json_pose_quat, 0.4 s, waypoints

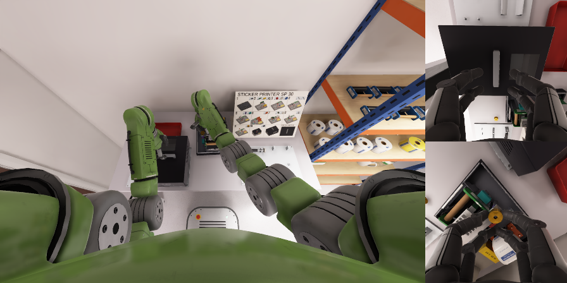R 582 52 112, 0 0 -100, 62 79 0, 20, tips 18 -19 147, 18 17 146, -18 5 146, -18 -7 146. L 413 255 188, 0 0 -100, 100 0 0, 46, tips 18 31 147, 18 -31 146, -18 -31 147, -18 31 146. Base. Head 0 60. Camera 100 1 824, 50 0 -87, 0 -100 0
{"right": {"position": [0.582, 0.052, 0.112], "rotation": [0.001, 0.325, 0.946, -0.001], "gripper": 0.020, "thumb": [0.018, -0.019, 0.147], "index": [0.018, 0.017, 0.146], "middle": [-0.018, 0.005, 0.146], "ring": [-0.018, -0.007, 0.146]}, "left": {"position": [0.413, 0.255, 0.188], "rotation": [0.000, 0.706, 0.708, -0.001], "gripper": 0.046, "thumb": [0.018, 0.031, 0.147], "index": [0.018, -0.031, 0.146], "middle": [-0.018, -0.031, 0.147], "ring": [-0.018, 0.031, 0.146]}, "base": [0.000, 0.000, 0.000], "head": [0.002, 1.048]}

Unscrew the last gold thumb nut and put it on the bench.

{"right": {"rotation": [0.001, 0.280, 0.960, -0.002], "gripper": 0.004, "thumb": [0.018, -0.010, 0.144], "index": [0.018, 0.006, 0.142], "middle": [-0.018, -0.009, 0.140], "ring": [-0.018, 0.004, 0.141]}, "left": {"rotation": [0.002, 0.706, 0.708, 0.000], "index": [0.018, -0.032, 0.146], "middle": [-0.018, -0.032, 0.146]}}
